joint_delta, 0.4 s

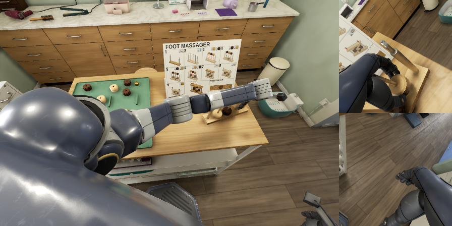R joints 35 -11 0 136 0 -100 0, 276 -330 938, -17 12 -98, 80 -56 -21, 96, tips 15 -12 123, 21 106 124, 4 106 125, -13 107 122, -28 104 102. L joints -13 63 -48 41 9 -74 64, 666 -22 937, 0 -1 -100, -95 -31 0, 41, tips 15 -18 124, 23 -74 125, 7 -74 125, -10 -42 56, -22 -41 51. Torso joints 648. Base. Head 33 56. Camera 93 39 1497, 47 31 -83, 55 -83 0

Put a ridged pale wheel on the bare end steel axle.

L498504501495501501499486t501488498i499506499m500506499r500500500l501501501 B500500500 E500500
